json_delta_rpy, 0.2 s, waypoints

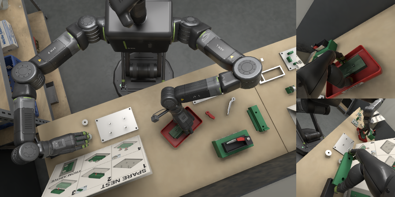R 552 -293 84, 0 0 -100, -35 94 0, 96, tips 16 -14 122, 22 113 120, 5 112 123, -12 107 122, -29 105 102. L 476 206 24, 7 8 -99, -71 -69 -11, 49, tips 15 -14 124, 24 -78 125, 6 -79 126, -10 -40 66, -21 -39 60. Base. Camera 574 45 1009, -23 0 -97, -1 100 0

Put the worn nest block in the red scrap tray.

{"right": {"position": {"x": -0.2, "y": -0.1, "z": 0.5}, "thumb": {"thumb_x": -0.8, "thumb_y": 26.0, "thumb_z": 3.0}, "index": {"index_x": -1.7, "index_y": -31.0, "index_z": 6.9}, "middle": {"middle_x": 0.5, "middle_y": -16.1, "middle_z": 2.4}, "ring": {"ring_x": -0.1, "ring_y": -0.1, "ring_z": 0.0}, "little": {"little_x": 0.0, "little_y": 0.2, "little_z": 0.2}}, "left": {"position": {"x": 0.2, "y": -0.6, "z": 24.1}, "rotation": {"roll": 0.0, "pitch": -0.1, "yaw": 0.0}, "grip": 0.52, "thumb": {"thumb_x": 0.0, "thumb_y": 1.2, "thumb_z": 0.1}, "index": {"index_x": 0.1, "index_y": -0.2, "index_z": 0.0}, "middle": {"middle_x": 0.0, "middle_y": 0.5, "middle_z": 0.1}, "ring": {"ring_x": 0.4, "ring_y": 0.2, "ring_z": -0.1}, "little": {"little_x": -0.3, "little_y": 0.0, "little_z": -0.1}}, "base": {"forward": -0.1, "left": 0.1, "turn_left": 0.0}}
